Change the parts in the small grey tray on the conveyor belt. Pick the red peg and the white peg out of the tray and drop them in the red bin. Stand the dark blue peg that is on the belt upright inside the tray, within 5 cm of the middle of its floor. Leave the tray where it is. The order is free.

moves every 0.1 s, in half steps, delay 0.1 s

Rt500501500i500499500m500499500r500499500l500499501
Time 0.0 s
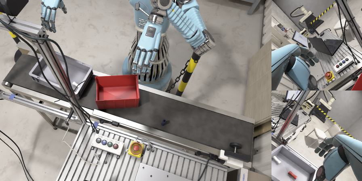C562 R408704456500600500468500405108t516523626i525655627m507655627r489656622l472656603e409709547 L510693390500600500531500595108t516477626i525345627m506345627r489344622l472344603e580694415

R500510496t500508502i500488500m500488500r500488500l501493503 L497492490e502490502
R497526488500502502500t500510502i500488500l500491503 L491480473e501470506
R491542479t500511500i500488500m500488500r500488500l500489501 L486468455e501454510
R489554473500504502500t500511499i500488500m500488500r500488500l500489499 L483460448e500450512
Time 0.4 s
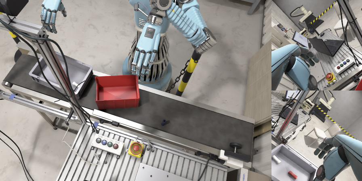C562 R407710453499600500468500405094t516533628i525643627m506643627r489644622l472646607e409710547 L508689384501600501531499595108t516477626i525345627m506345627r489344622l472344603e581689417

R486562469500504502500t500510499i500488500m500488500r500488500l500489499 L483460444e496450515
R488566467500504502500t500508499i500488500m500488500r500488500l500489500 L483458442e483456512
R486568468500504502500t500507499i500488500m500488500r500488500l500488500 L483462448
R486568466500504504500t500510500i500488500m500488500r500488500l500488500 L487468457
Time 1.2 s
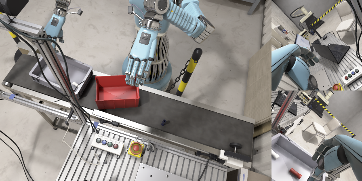C562 R401739438496600502461500408049t516554628i525619627m506620627r489620622l473623606e409712546 L503678368500600500532499595108t516477626i525345627m506345627r489344622l472344603e574678420

R486568466t500505500i500499500m500499500
R486566466498504502500t500504500m500499500
R486568466499506504500t500502499
R486568468i500499500m500499500
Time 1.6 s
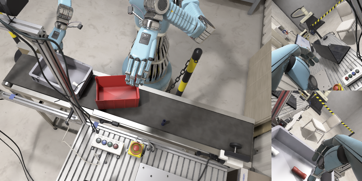C562 R397755431494600503458500409044t516558628i525618627m506618627r489619622l473622606e408713539 L503678368500600500531500595108t516477626i525345627m506345627r489344622l472344603e574678419

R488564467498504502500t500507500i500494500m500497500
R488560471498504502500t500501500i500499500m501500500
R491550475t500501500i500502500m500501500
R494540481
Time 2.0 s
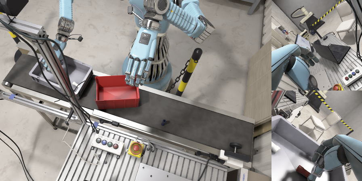C562 R395768425493600503456500410040t516560628i525616627m507617627r489619622l473622606e408724533 L503678368500600500531500595108t516477626i525345627m506345627r489344622l472344603e574678419

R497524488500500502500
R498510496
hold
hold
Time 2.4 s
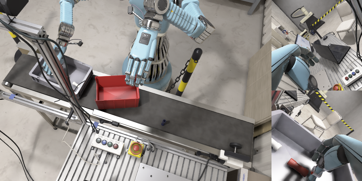C562 R394771423492600504456500410041t516560628i525618627m506618627r489619622l473622606e408727531 L503678368500600500531500595108t516477626i525345627m506345627r489344622l472344603e574678420

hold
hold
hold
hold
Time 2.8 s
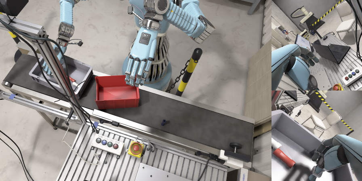C562 R394771423492600504456500410041t516560628i525618627m506618627r489619622l473622606e408727531 L503678368500600500531500595108t516477626i525345627m506345627r489344622l472344603e574678419

R504500500
R524498495500502500500
R545498488500504500500
R560502480498508500500
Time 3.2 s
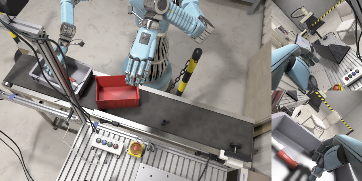C562 R399771422492600504454500411041t516560628i525618627m506618627r489619622l473622606e408729529 L503678368500600500531500595108t516477626i525345627m506345627r489344622l472344603e574678419

R565508474498510500500
R557508475500510500500
R546506478500508500500
R527504489
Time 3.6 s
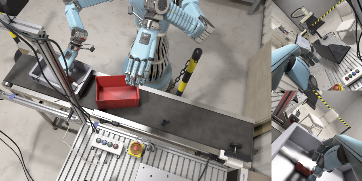C562 R411773416492600503448499415041t516560628i525618627m506618627r489619622l473622606e411737520 L503678368500600500531500595108t516477626i525345627m506345627r489344622l472344603e574678420

hold
L500498502
hold
R500498500
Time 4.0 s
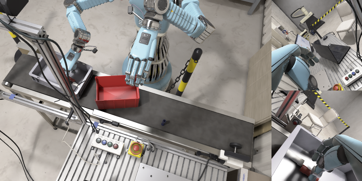C562 R412773416492600503448499415041t516560628i525618627m506618627r489619622l473622606e411738519 L503678368500600500532500595108t516477626i525345627m506345627r489344622l472344603e574678420

hold
R500508500500502500500t500504499i500495500m500495500r500495500l500495500
R498522502
R498528502502502500500t500504499i500495500m500495500r500495500l500495500
R498524502t500505499i500495500m500495500r500495500l500495500
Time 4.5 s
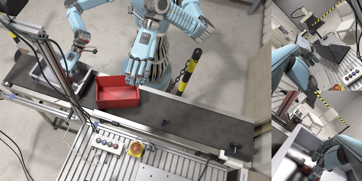C562 R412776416492600504447499415034t516563627i525614627m506614627r489615622l473618606e412740519 L503678368500600500531500595108t516477626i525345627m506345627r489344622l472344603e574678420

R500514500t500505501i500495500m500495500r500495500l500495500
Rt500505501i500495500m500495500r500495500l500495500
Rt500505500i500495500m500495500r500495500l500495500
Rt500505499i500495500m500495500r500495500l500495500
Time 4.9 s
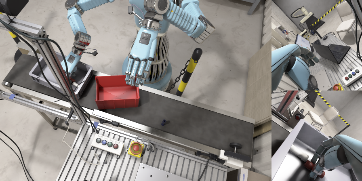C562 R412779416493600504447500415022t516570627i525608627m506608627r489609622l473612606e412741519 L503678368500600500531500595108t516477626i525345627m506345627r489344622l472344603e574678419

Ri500495500m500495500r500495500l500495500
Ri500495500m500495500r500495500l500495500
Ri500495500m500495500r500495500l500495500
Rt500498501i500499500m500500499r500494500l500495500
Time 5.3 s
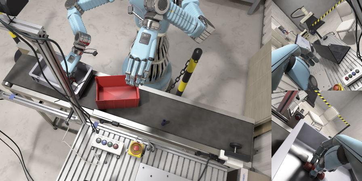C562 R412779416493600504447499415012t516574627i525603628m506602628r489603623l472605606e412741519 L503678368500600500531500595108t516477626i525345627m506345627r489344622l472344603e574678420

Rt500499500i500499499m500500499r500496500
Rt500501500m500501500
Rt500503499i500499499m500499500r499500500l500498500
Rt500505497i500496500m500496500l500496500
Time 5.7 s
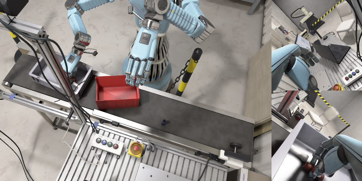C562 R412779416493600504447499415013t516572628i525601627m506602627r489598623l472601606e412741519 L503678368500600500531500595108t516477626i525345627m506345627r489344622l472344603e574678420

Rl500496500
R506486499t500504498r501499500
R514462498
R530438494l500499500e493476475
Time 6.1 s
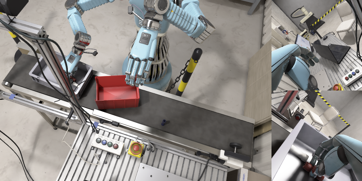C562 R413777416493600504447499415010t516573626i525600627m506600627r489599623l472597606e412740518 L503678368500600500531500595108t516477626i525345627m506345627r489344622l472344603e574678420

R549428490500502498500e497478458
R564426484498502496500e505486441
R576430478e511492428
R582438476500502498500e520494415
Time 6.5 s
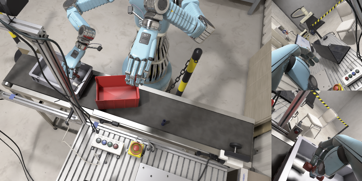C562 R424761413494600502445499416010t516574626i526600628m506600627r489598623l472596606e412736507 L503678368500600500531500595108t516477626i525345627m506345627r489344622l472344603e574678419

R587446473500502496500e527494408
R591456470500502496500
R593466466
R596480464500500498500
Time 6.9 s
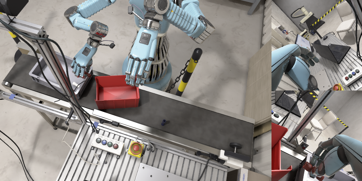C562 R443751407496600502444499417010t516574626i526600628m506600627r489598623l472596606e420736486 L503678368500600500531500595108t516477626i525345627m506345627r489344622l472344603e574678419

R598498465500502496500
R595518468498502496500
R591536468498500496500
R579552474
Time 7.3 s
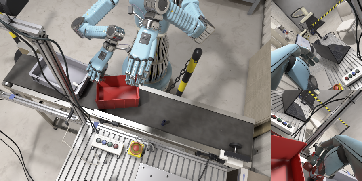C562 R464752399498600501443500418010t516574626i526600628m506600627r489598623l472596606e434739470 L504678368500600500531500595108t516477626i525345627m506345627r489344622l472344603e574678419

R566566480498502496500e544530478
R549570486e532530494
R527562493
R512542499
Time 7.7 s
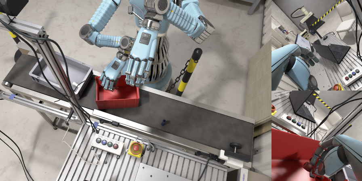C562 R477767395500600500442500419010t516574626i526600628m506600627r489598623l472596606e441746468 L504678368500600500531500595108t516477626i525345627m506345627r489344622l472344603e574678420

R504520500
hold
hold
hold
hold
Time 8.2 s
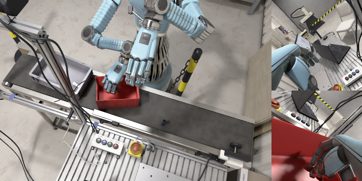C562 R478770395500600500442500418010t516574626i526600628m506600627r489598623l472596606e441747469 L503678368500600500532500595108t516477626i525345627m506345627r489344622l472344603e574678419

R500496500t501502500i499498500m500499500
R500494500t500499500i500499500m500499500
R500492502t500498500i500502500m500502500r500502500l500502500
R500488502t500497501i500505500m500505500r500505500l500505500
R494468503t500493501i500513500m500513500r500512500l501513501
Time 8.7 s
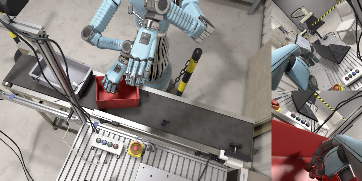C562 R478769395500600500442500418012t516572626i525601628m506601627r489599623l472597606e441746468 L503678368500600500531500595108t516477626i525345627m506345627r489344622l472344603e574678419

R484448504t500489501i500517500m500516500r500519500l500518501
R465434508498498502500t500489501m500513500r500513500l501514500
R443432513499498506500t500493500i500506499r500509499l500513499
R426442517497496506500t500498500e445464531
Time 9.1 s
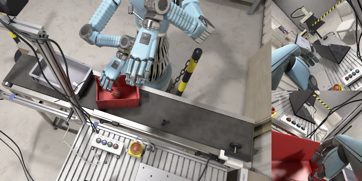C562 R472757396499600499443499418040t516561628i525618628m507617628r489617623l473615607e436740469 L504678368500600500531500595108t516477626i525345627m506345627r489344622l472344603e574678420

R414458521497496506500e436472550
R406478524497498506500e436482565
R404494524497498506500t500501499
R404510524497496506500
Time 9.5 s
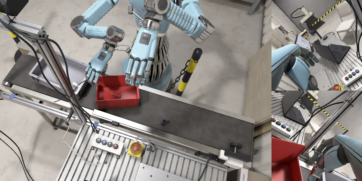C562 R453750400494600497445494417042t516560628i525618627m507618628r489619622l472622606e422736482 L503678368500600500532500595108t516477626i525345627m506345627r489344622l472344603e574678419

R406522524497496508500
R412538523495496509500
R420554520495498507500
R434566518497498506500
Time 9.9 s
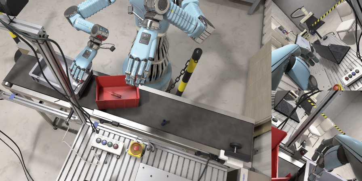C562 R432756405489599494449489415042t516560627i525618627m507618628r489619622l472622606e414737502 L503678368500600500532500595108t516477626i525345627m506345627r489344622l472344603e574678419

R452574516497498506500e490514562
R471568512497498504500
R485554506
R496532502
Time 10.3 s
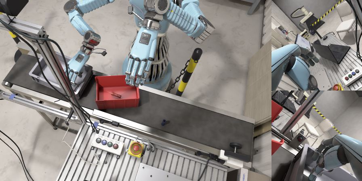C562 R423771408485599492451485414042t516560627i525618627m507618628r489619622l472622606e413740512 L503678368500600500531500595108t516477626i525345627m506345627r489344622l472344603e574678419

hold
hold
hold
hold
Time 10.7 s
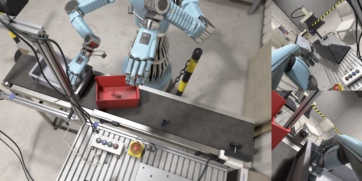C562 R423773408485599491450485414042t516560627i525618627m507618628r489619622l472622606e413741512 L503678368500600500531500595108t516477626i525345627m506345627r489344622l472344603e574678420

hold
R498514500t500505499i499495500m500495499r500495500l500495500
R498528498
R498528498t500505499i500495500m500495500r500495500l500495500
R500520496t500505501i500495501m500495501r500495500l500495500
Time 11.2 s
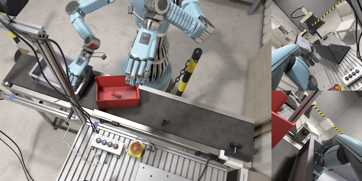C562 R422778407485599491450485414030t516566626i525613627m506613627r489614622l472616606e414743513 L503678368500600500531500595108t516477626i525345627m506345627r489344622l472344603e574678419

R500512498t500505500i500495500m500495500r500495500l500495500
Rt500505500i500495500m500495500r500495500l500495500
Rt500505499i500495500m500495500r500495500l500495500
Ri500495500m500495500r500495500l500495500
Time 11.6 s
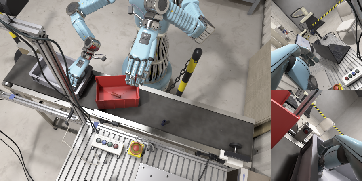C562 R422779407485599491450485414018t516572626i525607627m506607627r489608622l472610606e414744513 L503678368500600500531500595108t516477626i525345627m506345627r489344622l472344603e574678419

Ri500495500m500495500r500495500l500495500
Ri500495500m500495500r500495500l500495500
Ri500501500m500501500r500495500l500495500
Rt500498501i500499500m500500499r500494500l500495500
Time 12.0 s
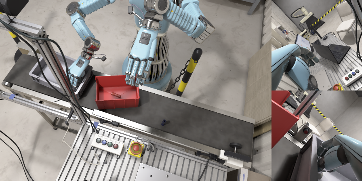C562 R422779407485599491450485414010t517576627i525602627m506603627r489602622l472604606e414744513 L503678368500600500531500595108t516477626i525345627m506345627r489344622l472344603e574678419

hold
Rt500501500i500494500m500495500r500495500l500495500
Rt500503497r499500500
Rr499500500
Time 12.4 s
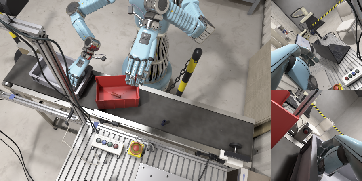C562 R422779407485598491450485414008t516575626i525600628m507600627r489598622l472598606e414744513 L503678368500600500531500595108t516477626i525345627m506345627r489344622l472344603e574678419

R500496502t500503498i499496499m500497500l500497500
R498474502
R496446500t500502500
R498422498502500498500t500502500i500499500l501501500e484456486
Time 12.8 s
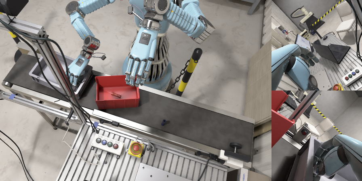C562 R422774407485599491450485414003t517577625i524596627m506597627r488598622l472596606e413742512 L503678368500600500531500595108t516477626i525345627m506345627r489344622l472344603e574678419

R501408496503502496500i500499500m500499500e485448476
R515424494503502496500t500502501i501497501m500496500r501496500
R514464496t500500501
Rt500498501r500497500
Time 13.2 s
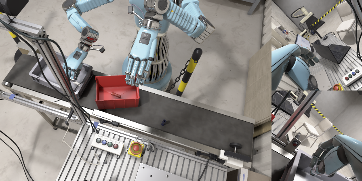C562 R424759407488599493449488415000t516578626i525594627m506594627r489595622l473597606e411734507 L504678368500600500531500595108t516477626i525345627m506345627r489344622l472344603e574678420

Rt500497500
R500500500
hold
Rt500496501i499499499
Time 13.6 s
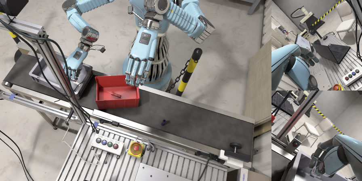C562 R423759406488599494449488415001t516576626i525593628m506593627r488594622l473597606e412734507 L503678368500600500531500595108t516477626i525345627m506345627r489344622l472344603e574678419

R500508504502498500500t500495502i500503500m500503501r500503501l499503500
R503520506504496498500t500493503i501513501m500514501r500513501l499512501
R503530508506496497500t500490501i501522500m500522500r500520501l499520501
R503536508508494497500t500489500i500521500m500519500l501517500
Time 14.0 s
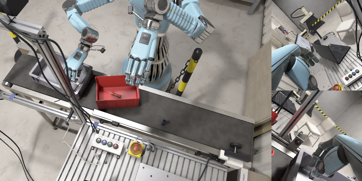C562 R424763407489599496451491413021t516568629i526605628m507606628r488606623l472609608e412735509 L503678368500600500531500595108t516477626i525345627m506345627r489344622l472344603e574678419

R501540508508494497500t500493498m500512499r500512499l501513499
R501540506506496497500t499492500r500507499
R500534504504498500500t500499500l500504499
R500526502502498500500t500499499
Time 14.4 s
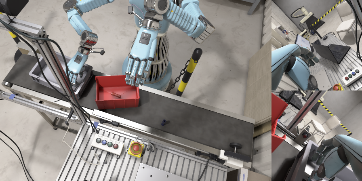C562 R424772409490600501454496411044t515557630i525618628m507618627r488619622l473621607e412738510 L503678368500600500531500595108t516477626i525345627m506345627r489344622l472344603e574678419

R500516502t501503497
R500506502t500501499
hold
hold
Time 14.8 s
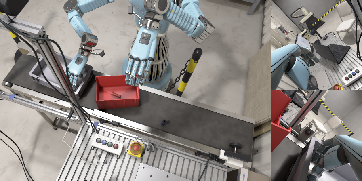C562 R424774409491600501454496411042t516559627i525618628m507618627r488619622l472622606e412739511 L503678368500600500531500595108t516477626i525345627m506345627r489344622l472344603e574678419

R500514502t500505499i500495499m500495500r500495500l500495500
R498526502500502500500t500504499
R498528502t500504499i500495500m500495500r500495500l500495500
R500520500t500505499i500495500m500495500r500495500l500495500
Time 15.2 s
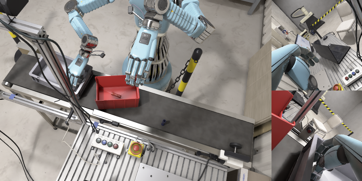C562 R424778409491600501454496412032t516564627i525613627m507613627r488614622l472617606e413741512 L503678368500600500531500595108t516477626i525345627m506345627r489344622l472344603e574678419

R500510498t500505501i500495500m500495500r500495500l500495500
Rt500505500i500495500m500495500r500495500l500495500
Rt500505500i500495500m500495500r500495500l500495500
Rt500505499i500495500m500495500r500495500l500495500
